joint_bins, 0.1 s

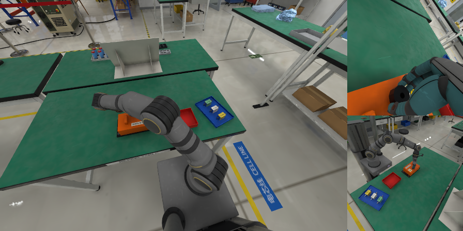R joints -41 39 7 75 -40 82 120, 462 264 78, 0 0 -100, 48 -88 0, 27, tips 13 19 105, 18 58 106, 3 58 106. Torso joints 461. Base. Head -14 54. Camera 10 142 623, 57 -14 -81, -24 -97 0

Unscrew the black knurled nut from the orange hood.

133 112 131 153 116 98 104 32 129 136 124 128 123 126 128 126 127 128 128 128 128 128 128
